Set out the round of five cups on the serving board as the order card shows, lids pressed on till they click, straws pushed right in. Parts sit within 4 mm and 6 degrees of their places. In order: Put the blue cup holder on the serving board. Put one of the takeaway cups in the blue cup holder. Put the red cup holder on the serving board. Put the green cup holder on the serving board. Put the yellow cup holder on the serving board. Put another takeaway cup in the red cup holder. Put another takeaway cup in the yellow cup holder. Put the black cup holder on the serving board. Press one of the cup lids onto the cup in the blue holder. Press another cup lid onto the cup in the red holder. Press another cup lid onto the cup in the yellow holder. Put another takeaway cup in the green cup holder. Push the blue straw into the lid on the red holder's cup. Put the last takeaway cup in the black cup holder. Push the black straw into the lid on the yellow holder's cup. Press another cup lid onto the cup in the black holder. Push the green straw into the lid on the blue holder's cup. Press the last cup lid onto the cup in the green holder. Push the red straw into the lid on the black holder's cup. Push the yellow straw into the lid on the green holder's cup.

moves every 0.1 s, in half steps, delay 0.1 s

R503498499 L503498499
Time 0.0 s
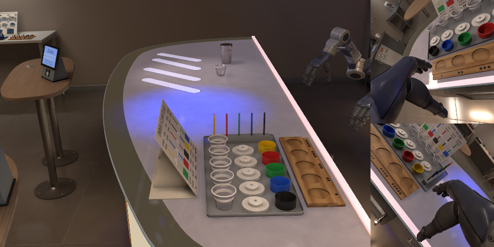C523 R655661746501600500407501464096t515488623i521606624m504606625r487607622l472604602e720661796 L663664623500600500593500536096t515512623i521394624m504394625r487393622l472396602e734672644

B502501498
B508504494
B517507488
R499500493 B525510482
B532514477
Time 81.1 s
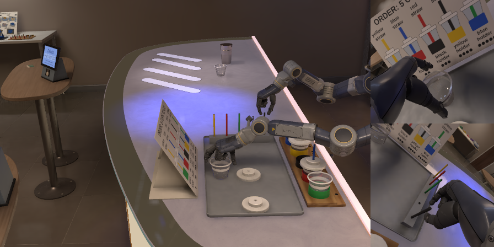C523 R587692726493600499400493495011t515528625i515565625m507543574r490540566l479539559e674683763 L528712644480596518598521498096t515512623i523396625m506394626r490460566l479461559e637672601

L505504498
hold
Li500498499
hold
Rt500506499i500496500 Lt500492502i501500500m500505500
R501500498 Lt500496502m500512500
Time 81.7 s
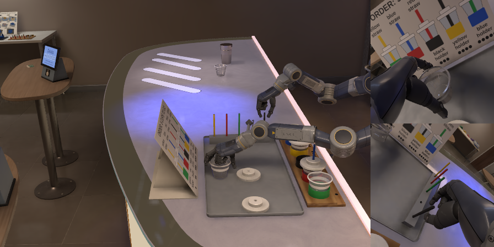C523 R587693725493600499400493495009t515529625i515564625m507543574r490540566l479539559e674684763 L528713644479596518598521498096t515511623i524396625m506395626r490460566l479461559e637672601

Rt500506500i500496500 L504500497
Ri500496500 Lm500511500
R503500499t500503500i500496500 Lt500497501i499502501m500498500
Rt500505500i501496500 Lt499492502i499504501m500498500r500500498l500500498
Ri501495500 Lt500491502r500500497
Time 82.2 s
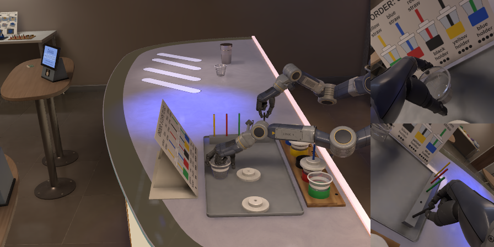C523 R587694726493600499400493495000t515536624i516558625m507544574r490540566l479539559e674684763 L528713643480596518598521498092t515507625i524397625m506403626r490460565l479461559e637672601

Rt500501500i500499500 Li500504501m500502500r500500497l500500497
Rt500504498i500495498m500500499r500500499l500500499 Lt500496501i500505502m500504500r500500497
Rt501507497i501493497m500500497r500500497l500500497 Lr500500497l501499498
Lr500500497l501499498
R502496496t501508498i501493498m500500497r500500497l501501497 L505492498t500495501r500500497l500499498
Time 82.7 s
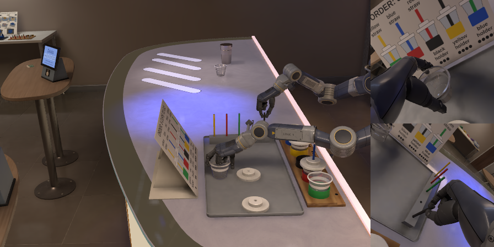C523 R587694726493600499400493495000t515537624i516556625m507544571r490540564l479539557e674684763 L528713644480596518598521498089t515505625i524397625m506405626r490460561l479460555e637672601

R502482496m500500497r500500497 L510464498
R504466497m500500497l501501498 L519436498r500499498l500499498
R504450497m500500497r500500497l500500498 L544432502500502500500e501496453
R505438496 L570446504e509512439
R511438488m500500497r500501498l500501498 L593468507501504498500t500497500r499498499e519530436
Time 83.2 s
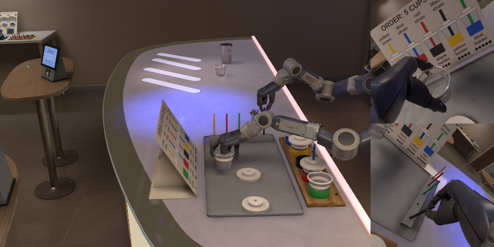C523 R587684725493600499400493495000t515538624i516556625m507544567r490540560l479540554e671678764 L537700644479596518598522497087t515504625i524398626m506405626r490459558l479459552e638672590

R518444478500498500500 L607486510501506498500
R530452459500496500500 L614498511501506498500
R542460445500496500500m500501499r500501499 L614502511499506497500t500496501i499504501m500502500
R548466437500496500500e480474494 L613502513499506497500m500502500e529534465
R552470434500496500500 L613502513501506498500e529530470
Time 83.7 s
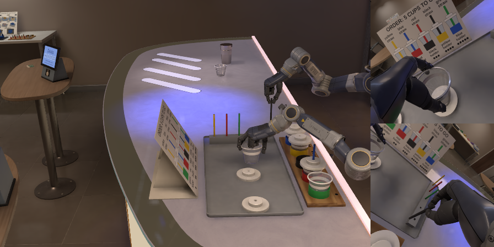C523 R596671714493600499401493492000t515538624i516556625m507545565r490542558l479541552e666670764 L567698648480596519597522492085t515503625i524399626m506406626r490458557l478458552e646684576

R554474433501494498500 L614502511501506498500e528532476
R553476431e471472485 L614502511499506497500e526530484
R552476430500496500500e479448496 L613502513499506497500e523528489
R552476432500494500500e487426503 L613502513499506497500e522524493
R554476433498494499500e489420499 L613504513499506497500e520524497
